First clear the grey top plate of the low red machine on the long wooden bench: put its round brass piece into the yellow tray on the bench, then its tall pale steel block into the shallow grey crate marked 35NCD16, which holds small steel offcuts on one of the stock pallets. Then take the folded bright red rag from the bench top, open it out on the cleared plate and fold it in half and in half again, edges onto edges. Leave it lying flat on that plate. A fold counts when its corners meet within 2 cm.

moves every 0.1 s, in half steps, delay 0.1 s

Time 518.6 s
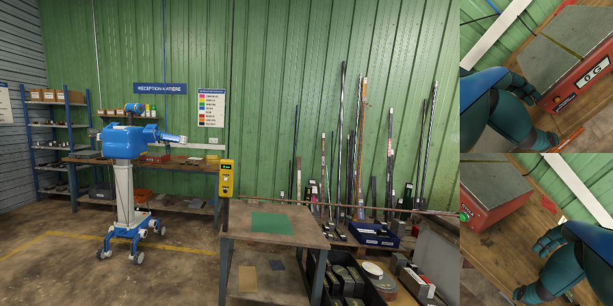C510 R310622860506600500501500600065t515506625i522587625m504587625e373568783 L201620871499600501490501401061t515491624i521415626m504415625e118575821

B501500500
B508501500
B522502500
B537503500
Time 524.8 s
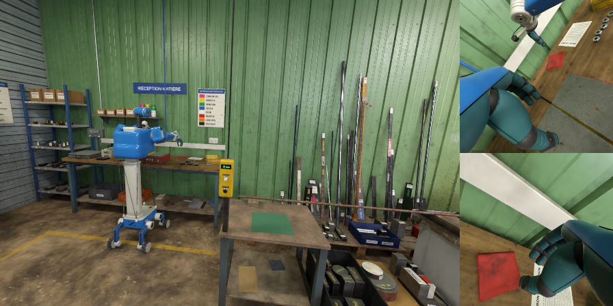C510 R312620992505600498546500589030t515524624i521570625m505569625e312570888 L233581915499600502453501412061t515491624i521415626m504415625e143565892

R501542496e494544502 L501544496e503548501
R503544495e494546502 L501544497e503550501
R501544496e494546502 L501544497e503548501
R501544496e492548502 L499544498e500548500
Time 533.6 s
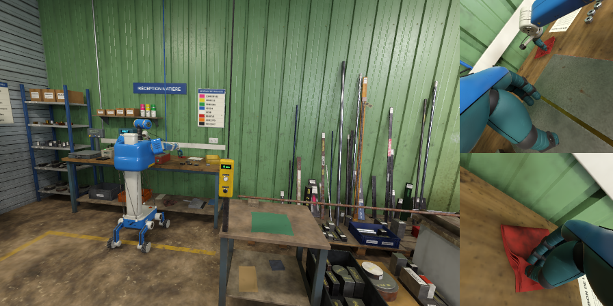C510 R312662994505600498546500589000t516541622i521556624m504557624e303605890 L233612915499600502453501412061t515491624i521415626m504415625e144598892

R501476491
R502474493
R501474496
R498474494
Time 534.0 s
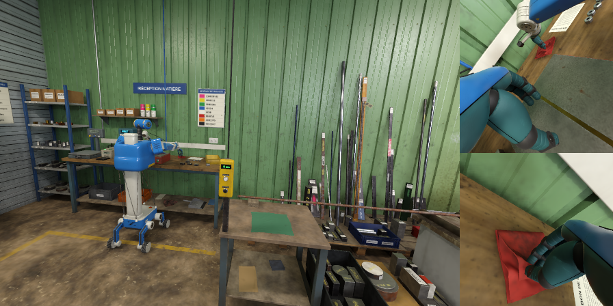C510 R312658994505600498546499589000t516541622i521556624m504556624e307605889 L233612914499600502453501412061t515491624i521415626m504415625e144598892

R500474494
R502474493
R500474494
R498474494
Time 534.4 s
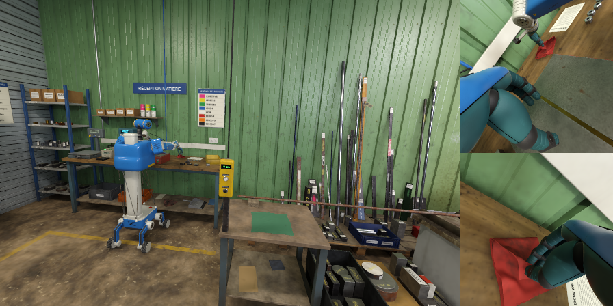C510 R312653994505600498546500589000t516541622i521556624m504556624e309603889 L233612914499600502453501412061t515491624i521415626m504415625e144598892

R498474494
R500474494
R501480496
R501486496
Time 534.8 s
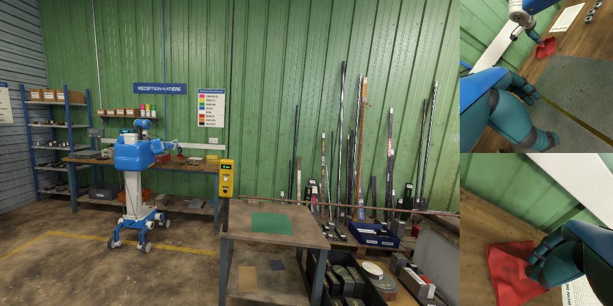C510 R312649993505600498546499589000t516541622i521556624m504556624e310601889 L233612914499600502453501412061t515491624i521415626m504415625e144598892

R501492496
hold
hold
hold
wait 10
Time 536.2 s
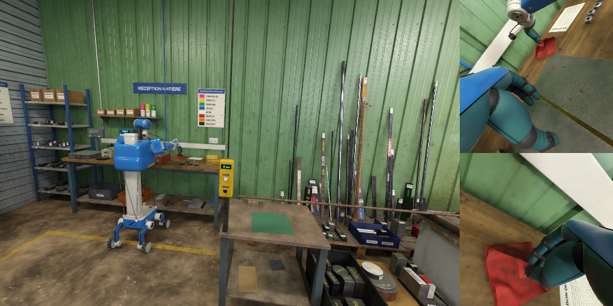C510 R312648993505600498546500589000t516541622i521556624m504556624e310601889 L233612914499600502453501412061t515491624i521415626m504415625e144598892

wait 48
R501496496
R501492496 L501492497
R501482496e494490500 L501482497e503488501
R501472496e494478500 L501472497e500476500
R501462496e492466501 L501462497e502468499
R500454494e494458502 L499456496e503462501
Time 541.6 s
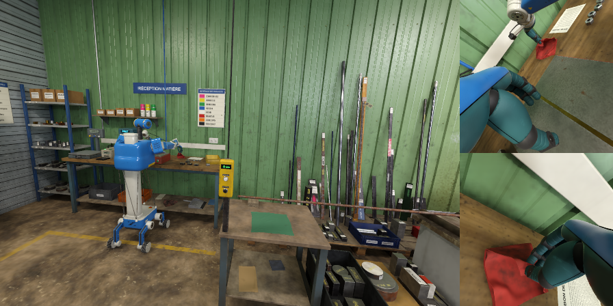C510 R312645994505600498546500589000t516541622i521556624m504556624e310599889 L233609915499600502453501412061t515491624i521415626m504415625e144596892

R500446494e494454502 L499448496e503456501
R501446496e494452502 L501446497e503452501
R499456496e492458502 L501456497e502460499
R501464496e494464502 L501466497e500468500
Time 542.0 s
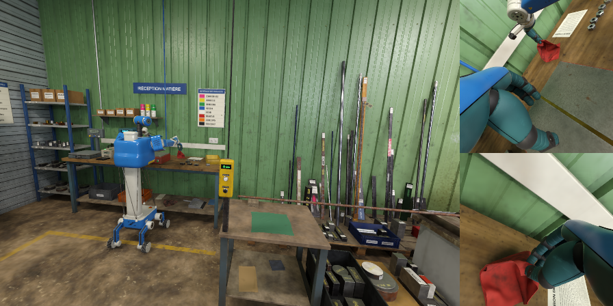C510 R312636993505600498546500589000t516541622i521556624m504556624e310590889 L233600914499600502453501412061t515491624i521415626m504415625e144587892

R501464496e494466500 L499466498e500468500
R501458497e492460501 L499458498e502464499
R501462496e492464501 L501462497e500466500
R501460496e492462501 L501460497e502464499
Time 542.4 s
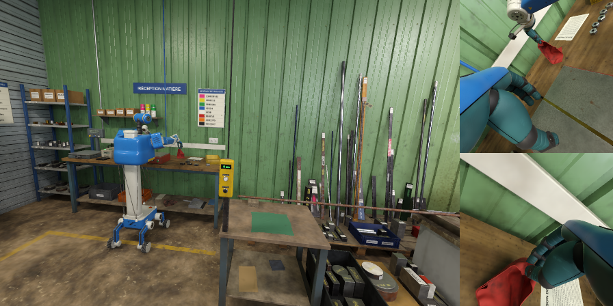C510 R312628994505600498546500589000t516541622i521555624m504556624e310582889 L233593914499600502453501412061t515491624i521415626m504415625e144579892

R500458494e494460500 L501458497e502462499
R501452496e494454502 L501454497e500458500
R501456496e494458500 L501458497e502462499
R501458496e492462501 L501460497e502464499
